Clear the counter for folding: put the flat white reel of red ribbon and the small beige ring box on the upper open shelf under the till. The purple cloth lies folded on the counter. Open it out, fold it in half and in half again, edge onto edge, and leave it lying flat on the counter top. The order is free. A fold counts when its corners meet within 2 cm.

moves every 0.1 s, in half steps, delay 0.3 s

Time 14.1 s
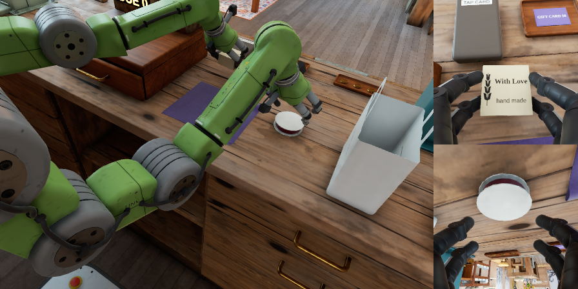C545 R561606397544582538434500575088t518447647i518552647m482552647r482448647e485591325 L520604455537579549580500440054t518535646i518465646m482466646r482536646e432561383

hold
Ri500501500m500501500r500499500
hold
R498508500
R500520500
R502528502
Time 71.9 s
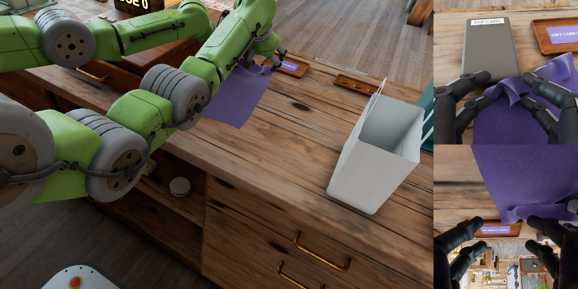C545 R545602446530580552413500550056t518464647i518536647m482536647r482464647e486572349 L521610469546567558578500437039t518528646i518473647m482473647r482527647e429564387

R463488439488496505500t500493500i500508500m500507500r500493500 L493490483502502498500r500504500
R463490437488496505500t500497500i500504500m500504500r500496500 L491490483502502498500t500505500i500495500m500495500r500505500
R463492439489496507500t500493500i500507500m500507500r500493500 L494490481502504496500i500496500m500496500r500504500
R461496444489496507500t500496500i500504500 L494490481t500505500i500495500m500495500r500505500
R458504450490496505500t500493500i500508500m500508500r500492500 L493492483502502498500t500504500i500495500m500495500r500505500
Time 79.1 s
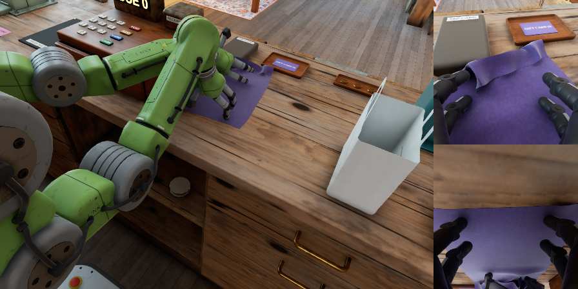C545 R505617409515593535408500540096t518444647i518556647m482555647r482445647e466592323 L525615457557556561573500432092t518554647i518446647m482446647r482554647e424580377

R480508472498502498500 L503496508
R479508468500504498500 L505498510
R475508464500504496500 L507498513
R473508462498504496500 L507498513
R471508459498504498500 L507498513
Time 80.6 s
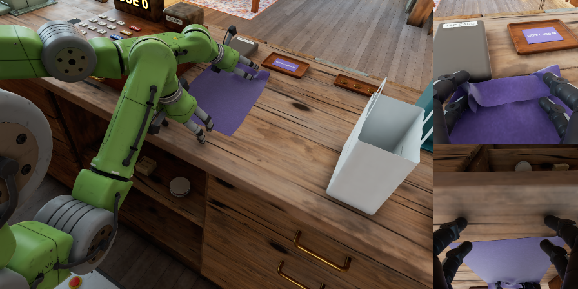C545 R490617385521591537414500551096t518444647i518556646m482555647r482445647e453600299 L530616463557556561573500432092t518554647i518446647m482446647r482554647e430569383

Ri500497501
hold
hold
hold
hold
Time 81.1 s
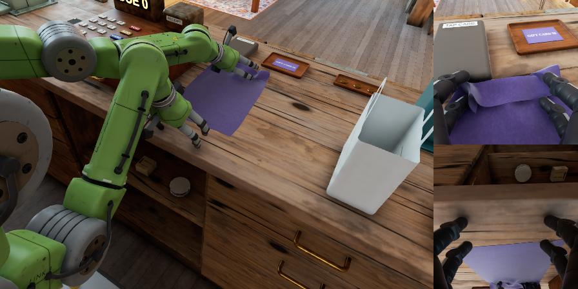C545 R488617382522591536414500551096t519445647i518556647m482555647r482445647e452600297 L530616463557556561573500432092t518554647i518446647m482446647r482554647e430569383

L494496497
hold
Rt499500500
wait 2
R496498498i500497501 L498494498
R498488498t501500500 L498490498
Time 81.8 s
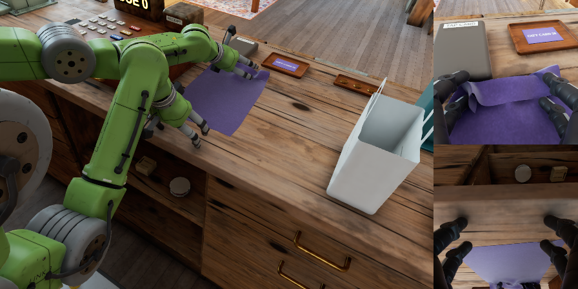C545 R488617382521591537414499552095t518445647i518556647m482555647r482445647e452600297 L529615463557556561573500432092t518554647i518446647m482446647r482554647e430570383

R503480506 L496490498
R508478519498498498500i500501500
R519484540496494500500i500502499
R531492559496492502500
R536494567496490502500
R536496567496490502500
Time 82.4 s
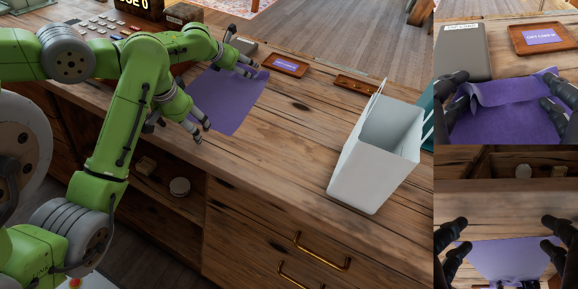C545 R490614385522591535414501550093t519445647i518554647m482555647r482445647e455597303 L529614463557556561573500432092t518554647i518446647m482446647r482554647e429570382

R531498561498492502500e529478559
R524502550500494500500e522484546
R513510531e512496525
R505518514
R500520504
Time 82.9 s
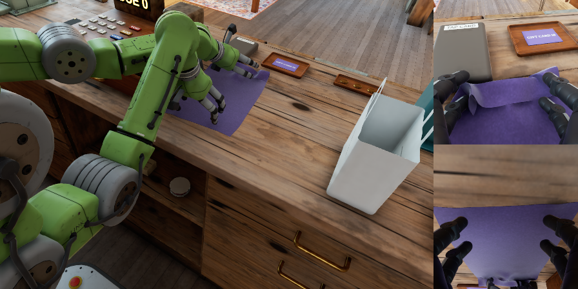C545 R499614403517593532410501543095t519445647i518555646m482555647r482445647e462591320 L530614463557556561573500432092t518554647i518446647m482446647r482554647e429569382

R498516500
R498510500
hold
hold
Ri500501501
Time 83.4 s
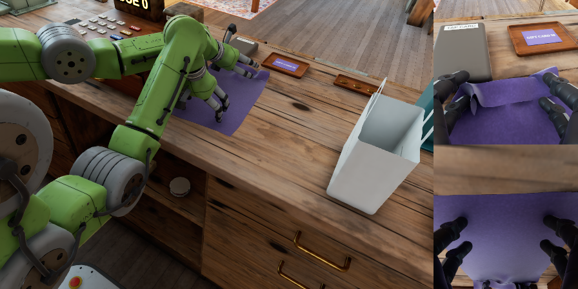C545 R501617406517593533409501542095t519445647i518555646m482555647r482445647e463593321 L529614463557555561573500432092t518554647i518446647m482446647r482554647e429570382

hold
hold
R496506496
R495506493500502498500
R491506489
R487506483500502498500
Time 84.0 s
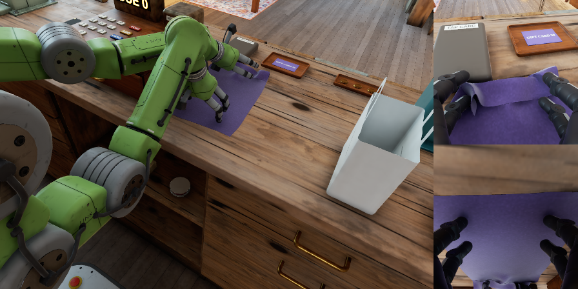C545 R501617406516593534409500542095t519445647i518556647m482555647r482445647e463593321 L529614463557556561573500432092t518554647i518446647m482446647r482554647e429570382

R486506477500502498500
R484506475498504498500 L496498498
R480506472498504498500
R481506470500504498500
R479506466500504498500i500498501
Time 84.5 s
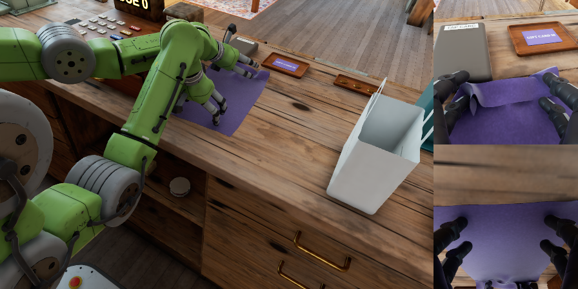C545 R498618402517592534411500545096t519445647i518557647m482555647r482445647e461595317 L529614463557556561573500432092t518554647i518446647m482446647r482554647e429570382

R479506466498504498500
R479506466498504498500
R479506468498504498500
R481506470498504498500i500497500
R482506472
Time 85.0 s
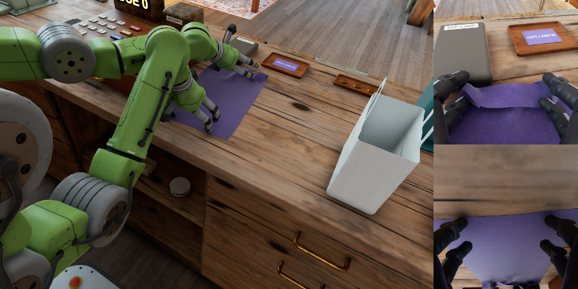C545 R494617394519592535413500549097t519445647i518557647m482555647r482445647e457597309 L529614463557556561573500432092t518554647i518446647m482446647r482554647e430569382

R484506477498502498500i500496500
R488506481
R491506487498500498500
R493506491498500498500t499500500
R495506493
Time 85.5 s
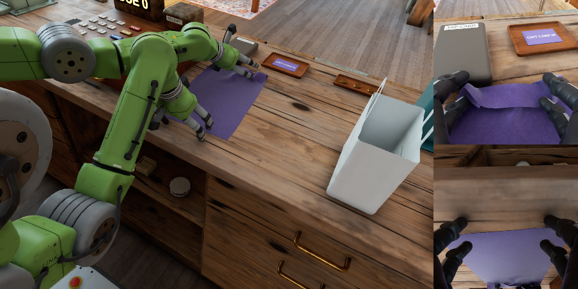C545 R490617387521591535414500551095t519445647i518555646m482555647r482445647e454598302 L529614463557556561573500432092t518554647i518446647m482446647r482554647e430569382

hold
hold
R498498496 L491496489
R498490498t501500500i500499501 L484494478
R500482502 L480496472
